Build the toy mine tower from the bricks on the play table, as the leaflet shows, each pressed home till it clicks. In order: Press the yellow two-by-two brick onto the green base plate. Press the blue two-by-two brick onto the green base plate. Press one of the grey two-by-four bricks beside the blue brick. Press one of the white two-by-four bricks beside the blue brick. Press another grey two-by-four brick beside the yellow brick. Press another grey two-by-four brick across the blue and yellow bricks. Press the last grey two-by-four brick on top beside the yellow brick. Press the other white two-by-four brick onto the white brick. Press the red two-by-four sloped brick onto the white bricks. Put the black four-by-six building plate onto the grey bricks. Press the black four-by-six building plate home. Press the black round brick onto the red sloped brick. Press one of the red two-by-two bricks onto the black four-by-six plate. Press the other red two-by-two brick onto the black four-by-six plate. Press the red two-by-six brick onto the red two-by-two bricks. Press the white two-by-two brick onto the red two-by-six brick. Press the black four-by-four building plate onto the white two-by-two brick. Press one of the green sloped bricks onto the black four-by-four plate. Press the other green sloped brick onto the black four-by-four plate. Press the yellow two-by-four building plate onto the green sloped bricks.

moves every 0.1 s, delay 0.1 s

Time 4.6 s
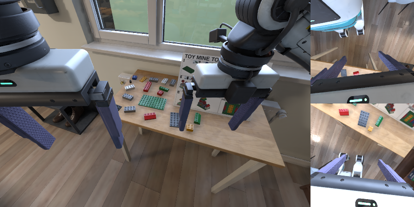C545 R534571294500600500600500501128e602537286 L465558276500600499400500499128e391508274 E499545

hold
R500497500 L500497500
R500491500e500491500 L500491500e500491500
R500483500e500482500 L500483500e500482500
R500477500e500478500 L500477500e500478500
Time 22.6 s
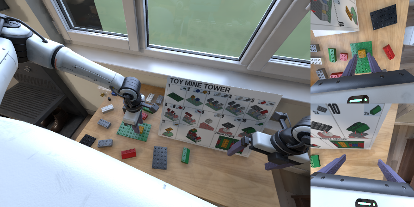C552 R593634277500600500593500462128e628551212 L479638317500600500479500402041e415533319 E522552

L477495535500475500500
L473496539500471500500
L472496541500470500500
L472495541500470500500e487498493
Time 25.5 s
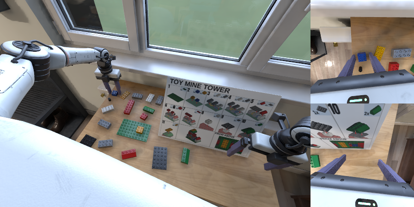C552 R593635277500600500593500462128e627552212 L435647383501600500599499485054e416547318 E522552

hold
hold
hold
hold
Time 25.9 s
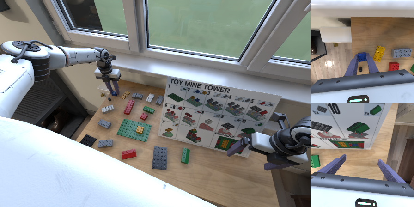C552 R593635277500600500593500462128e627552212 L435647383501600500599499486031e416547318 E522552

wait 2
L500489497
L501478493
L507475483500501500500
L515478470500502500500e475474491
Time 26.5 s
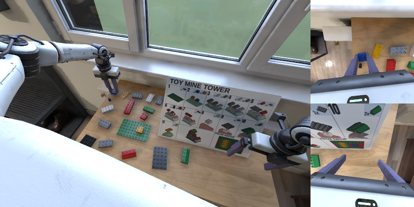C552 R593635277500600500593500462128e627552212 L435641380501600501599500485031e412543317 E522552

L520484460500502500500
L522490453499502500500
L523494452498503500500
L522497454498503500500
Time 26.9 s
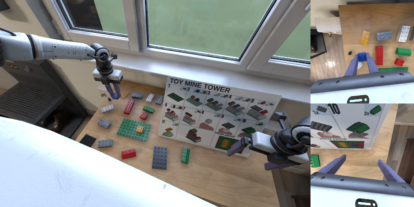C552 R593635277500600500593500462128e628552212 L444634362500600502598500482031e401533312 E522552

L523500454499502500500
L523501453499502500500e491504494
L523505453499503500500
L523508455499503500500
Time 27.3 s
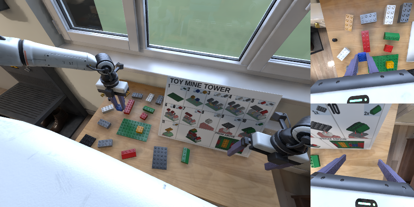C552 R593635277500600500593500462128e628551212 L454634341500600501598500478031e396532309 E522552

L522509457499502500500
L519510461500502500500
L514512472500502499500
L508513483
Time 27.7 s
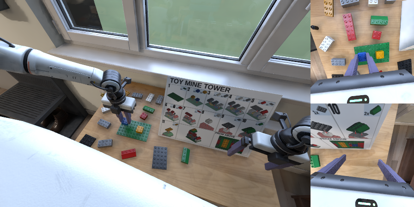C552 R593634277500600500593500462128e628551212 L463638323500600501597501474031e398534310 E522552

L503513493
L501511499
L500507500
hold
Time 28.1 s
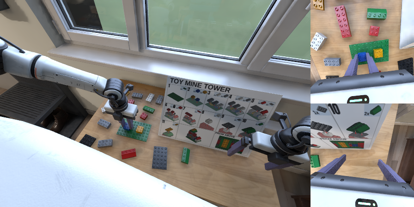C552 R593634277500600500593500462128e628551212 L465643320500600501597500474031e401537311 E522552

hold
hold
L500500502
L501500504
L501500503
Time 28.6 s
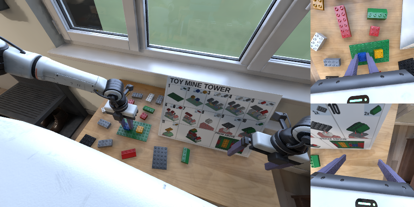C552 R593634277500600500593500462128e628551212 L464644321500600501597500474031e401537312 E522552

hold
hold
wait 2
L500501500499499500500
L499502499
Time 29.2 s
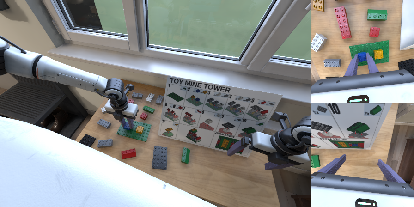C552 R593634277500600500593500462128e628551212 L465644321500600501597500474031e401537312 E522552

L500504499
L500506499
L500508499500500501500
L500510499
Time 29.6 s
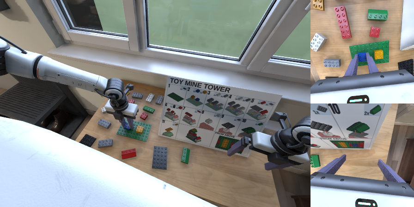C552 R593635277500600500593500462128e628552212 L465644322500600500597500475031e401538312 E522552

L500511499
hold
hold
L500505499
L500500498e499496500
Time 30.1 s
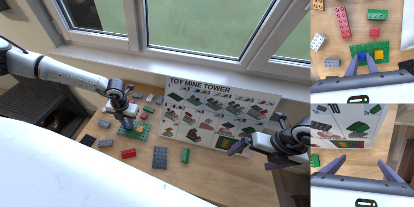C552 R593635277500600500593500462128e628552213 L465644322500600501597501475031e402538313 E522552

L500499498
L501499498
L501499499
hold
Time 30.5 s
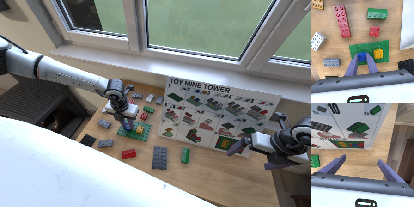C552 R593635277500600500593500462128e628552212 L465644321500600500597500475031e402537312 E522552

L500503500
L499507500
L499509500
L499511500
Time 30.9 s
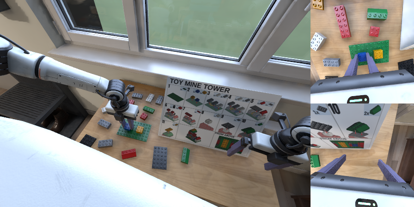C552 R593635277500600500593500462128e627552213 L465645321499600501597501475031e402538313 E522552

hold
hold
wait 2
L499506500
L499501500
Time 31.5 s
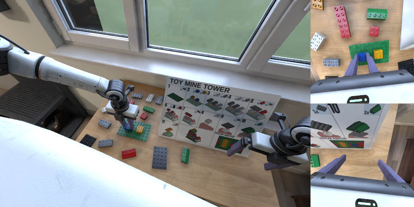C552 R593635278500600500593500462128e627552213 L465645321500600501597500475031e402538313 E522552

L499500501
L499500503
L500500503
L500500502
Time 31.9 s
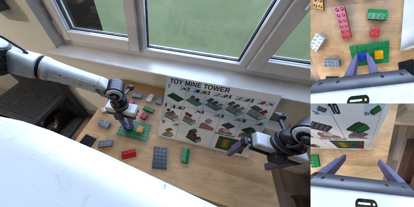C552 R593635277500600500593500462128e627552212 L465644322500600500597500475031e402538312 E522552

L499500501
L498500500
L499500498
L501500497
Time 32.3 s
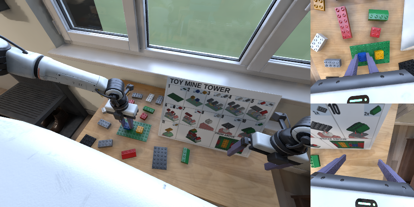C552 R593635277500600500593500462128e628552212 L464644322500600500597500475031e401538312 E522552

hold
L502500500
hold
L500500501
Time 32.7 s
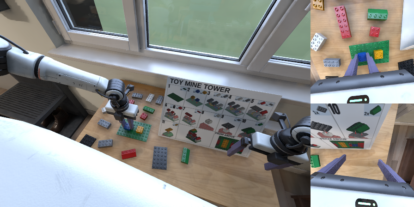C552 R593635277500600500593500462128e628552212 L465644321500600500597500475031e402538312 E522552

L499502501
L500505500
L500506499
L500508499
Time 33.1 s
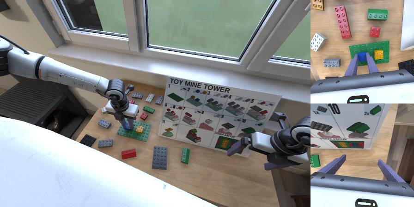C552 R593635277500600500593500462128e628552212 L465645322500600501597501475031e402538312 E522552

hold
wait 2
L500502499
L500499499500500499515
L500499499500500500510
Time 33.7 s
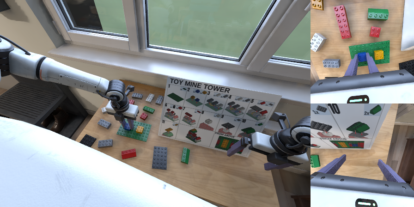C552 R593635277500600500593500462128e627552212 L465645321500600501597501475031e402538312 E522552

hold
hold
hold
hold
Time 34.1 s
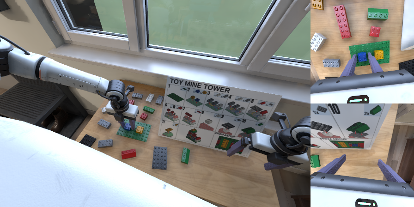C552 R593635277500600500593500462128e627552212 L465645321499600501597501475040e402538312 E522552

L500498500
L501492501
L501485501
L501481500
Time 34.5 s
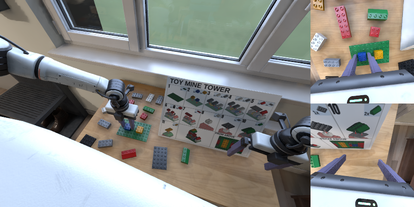C552 R593635277500600500593500462128e628552212 L465644321500600501597501475041e402538312 E522552

L500481500e495490498
L497484500499501500500e493491496
L492487501499502500540e490493493
L479491503500505500540
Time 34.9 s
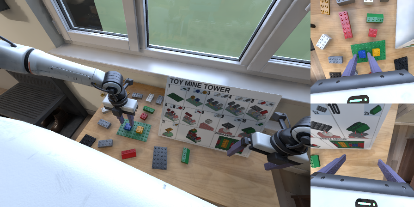C552 R593635277500600500593500462128e627552212 L465635321500600500597500474041e399534310 E522552

L465495505500508500540
L457500507500510500540
R500500500 L453504508500510500527e467507466
L452508508500507500500
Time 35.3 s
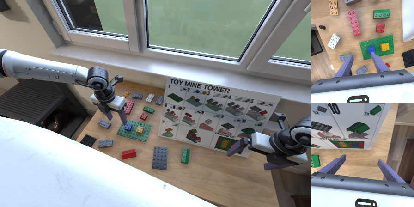C552 R593636277500600500593500462128e627552212 L451633324500600500593500464080e387534301 E522552

L456511506
L469513504
L482512502
L492507501
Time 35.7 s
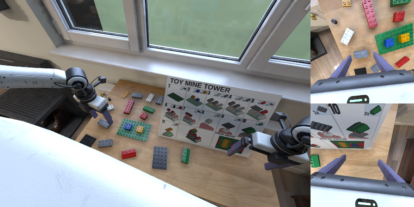C552 R593635277500600500593500462128e628552212 L433637327501600500591499458086e377536289 E522552

hold
hold
hold
L503507500
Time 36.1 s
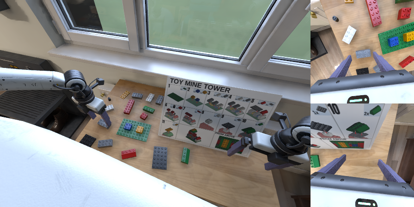C552 R593635277500600500593500462128e628552212 L431639327500600500591500458086e377536288 E522552

L504515499500499501500
L502519498
L500517499
L500510499
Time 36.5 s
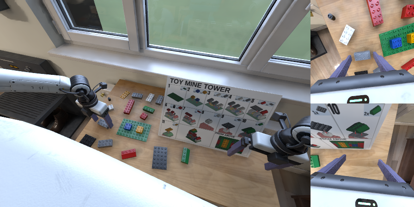C552 R593635277500600500593500462128e627552212 L432645326499600500591501459086e379537292 E522552

hold
L500500500
L500499500501500499465
hold
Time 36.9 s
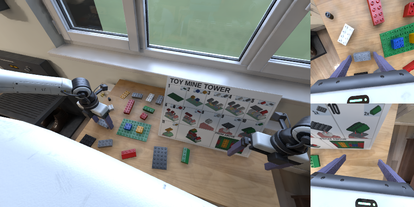C552 R593635277500600500593500462128e628552212 L432647326500600500591500459086e380537293 E522552

L500500500500500500500
hold
hold
hold
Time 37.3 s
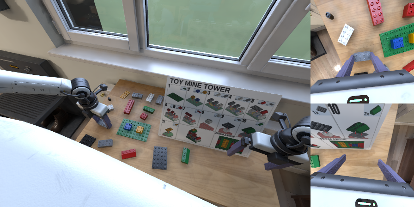C552 R593635277500600500593500462128e628552212 L432647326500600501591500459063e379537292 E522552

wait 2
L500492500500501500500
L502483499500503500500
L510480497499510501500
L518480496498517501500
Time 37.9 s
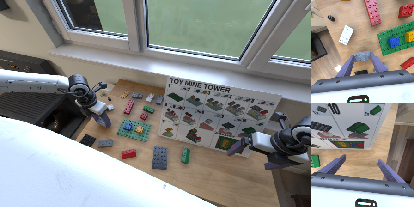C552 R593635277500600500593500462128e628552212 L433642326500600501589500455063e378537291 E522552

L525484495497523502500
L529488494498527502500
L530491495498529502500
L529494497498529502500
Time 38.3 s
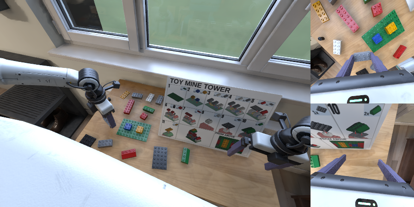C552 R593635277500600500593500462128e628552212 L444635323497600498566501425063e383535297 E522552

L528497496498528502500
L528499495498528502500
L528500495499528502500
L528502496499528502500
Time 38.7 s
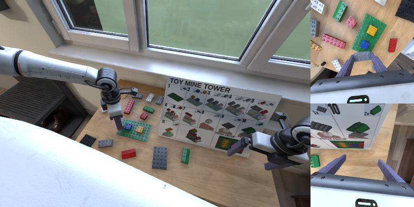C552 R593635277500600500593500462128e628552212 L457634321492600498527500404063e394535307 E522552

L528503497500528502500
L527504497500526502500
L522503496500521502500
L516503497500516501500e521499509
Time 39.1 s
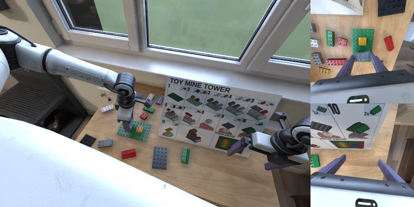C552 R593635277500600500593500462128e627552212 L469636320488599502486500401063e408536315 E522552

L509505499500509500500
L503507500500503500500
L500505499
L500502500501500500500
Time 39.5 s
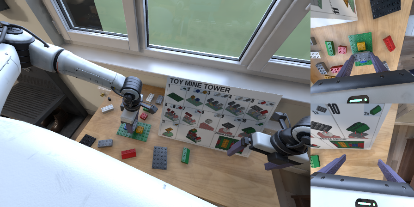C552 R593635277500600500593500462128e628552212 L472638319487599503475500403063e414536318 E522552

L500500500
hold
hold
L500501500499500500500
L501502499
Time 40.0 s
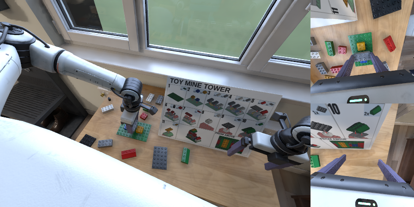C552 R593635277500600500593500462128e628551212 L472638319487599504475501403063e414537318 E522552

L501505499
L500506500
L500504499
L502502499
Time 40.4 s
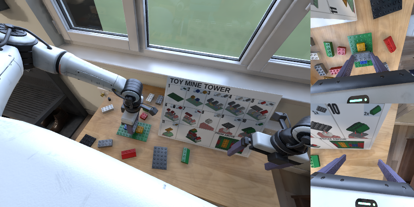C552 R593635277500600500593500462128e628551212 L472640319487599503475500403063e415538318 E522552

L502501500499501496500
L501502500498500492500
L499504500497500491500
L499504500498500492500
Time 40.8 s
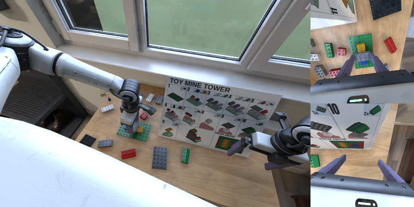C552 R593635277500600500593500462128e627551212 L473641318493600502474500403063e411538317 E522552

hold
hold
hold
L500504500
